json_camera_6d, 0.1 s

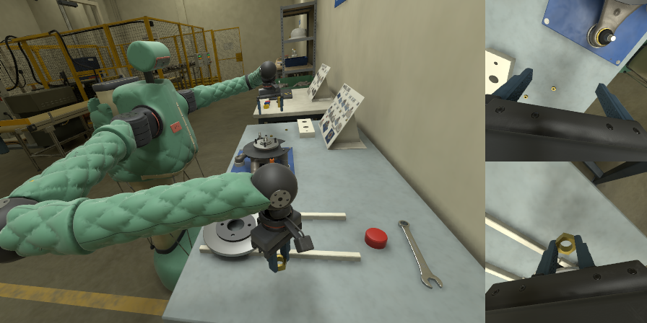R 85 230 508, 13 88 46, -75 38 -53, 29. L 156 -281 1210, 13 88 46, -99 15 -1, 110. Base. Camera 535, -12 -88 -45
{"right": {"position": [0.085, 0.230, 0.508], "rotation": [0.644, 0.278, -0.713, -0.755, 0.384, -0.532], "gripper": 0.029}, "left": {"position": [0.156, -0.281, 1.210], "rotation": [0.075, 0.449, -0.890, -0.989, 0.146, -0.010], "gripper": 0.110}, "base": [0.000, 0.000, 0.000]}

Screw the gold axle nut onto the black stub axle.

{"right": {"position": [0.083, 0.196, 0.520], "rotation": [0.645, 0.280, -0.711, -0.754, 0.384, -0.533], "gripper": 0.000}, "left": {"position": [0.156, -0.281, 1.210], "rotation": [0.075, 0.449, -0.890, -0.989, 0.146, -0.010], "gripper": 0.110}, "base": [0.000, 0.000, 0.000]}
